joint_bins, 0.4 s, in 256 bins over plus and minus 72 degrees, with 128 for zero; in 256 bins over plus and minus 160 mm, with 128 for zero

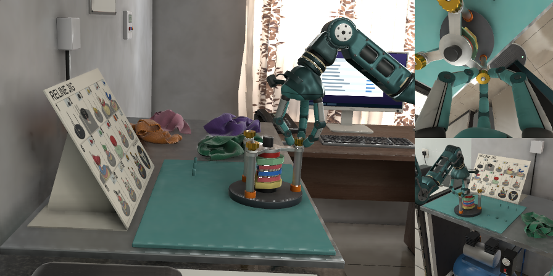R joints 1 6 120 9 -87 168, 451 10 145, 0 0 -100, -97 -24 0, 22, tips 0 -20 152, 16 9 152, -17 10 152. Torso joints 844. Base. Camera 636 1129 400, 2 -97 -23, -100 -3 3

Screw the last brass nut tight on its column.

128 128 129 128 127 129 51 128 122 129 134 132 129 122 132 129 128 128 128 128
